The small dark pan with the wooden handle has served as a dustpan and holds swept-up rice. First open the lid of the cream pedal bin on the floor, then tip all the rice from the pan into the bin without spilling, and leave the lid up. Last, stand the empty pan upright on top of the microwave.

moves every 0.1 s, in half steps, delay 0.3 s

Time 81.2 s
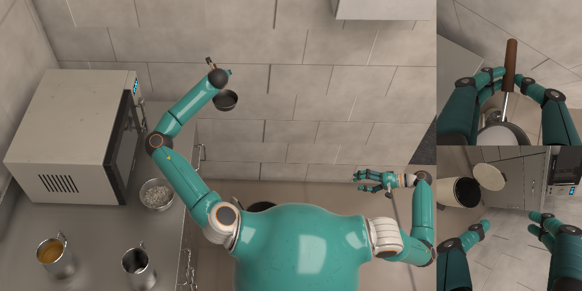C552 R640864483413543524459410511059t500461646i512538647m488538647e671848397 L490776551496566575591471531011t500515645i512486647m488487647e446762453

L400470479498480499500
L402474479498482499500
L400480479499482502500
L400484477499480502500
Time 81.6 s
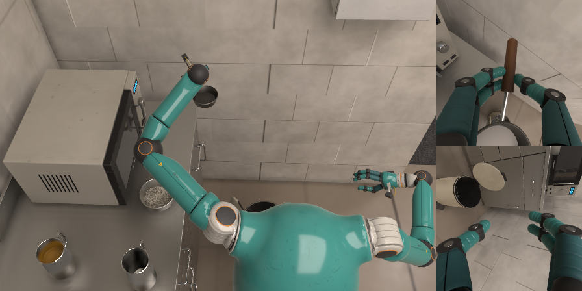C552 R640864483413543524459410511059t500461646i512538647m488538647e671848397 L468768546486565574585470543011t500515645i512486647m488487647e439759445

L401488475498480499500
L402492473498482499500
L403494469500482500500
L401492467500482500500
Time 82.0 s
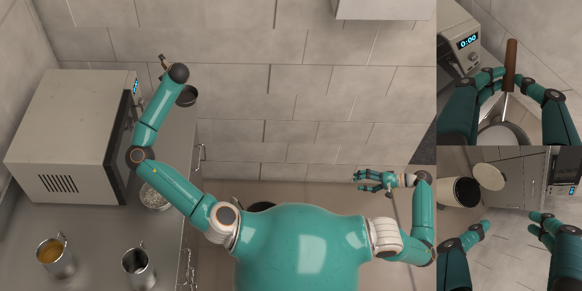C552 R640864483413543524459410511059t500461646i512538647m488538647e671848397 L446765541475566571579471554011t500515645i512486647m488487647e434759438

L402492465498482499500
L400492464498480499500e484494464
L401494462500482500500
L400492458500482500500
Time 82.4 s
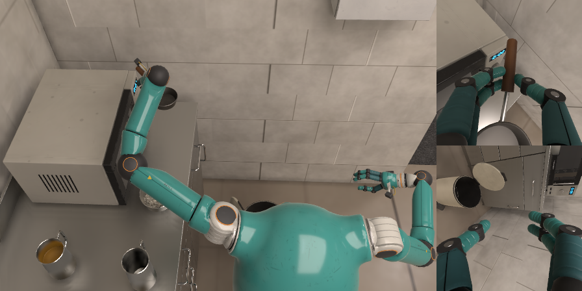C552 R640864483413543524459410511059t500461646i512538647m488538647e671848397 L427764535467565568572471563011t500515645i512486647m488487647e430759432

L400500458498482499500
L404496457498482499500
L407496456500480500500
L409498456500482500500
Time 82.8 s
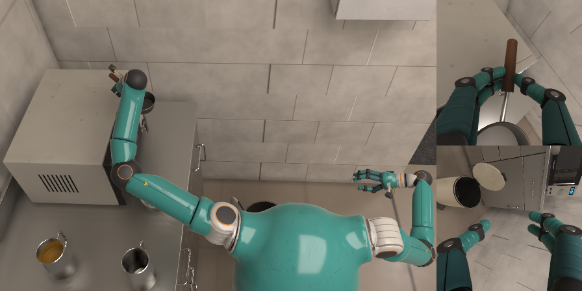C552 R640864483413543524459410511059t500461646i512538647m488538647e671848397 L403763525457565562561471573011t500515645i512486647m488487647e427758422

L412502457500484500500
L418506459498484499500
L428512462498486499500
L434514464500488500500
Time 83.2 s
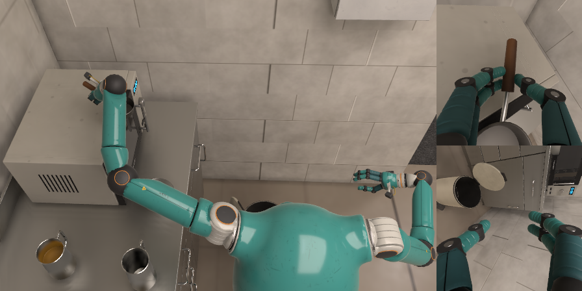C552 R640864483413543524459410511059t500461646i512538647m488538647e671848397 L382763516449565556551470581011t500515645i512486647m488487647e425759418

L441516466501488498500
L446516470501488498500
L454516472500490500500
L462514474498492499500
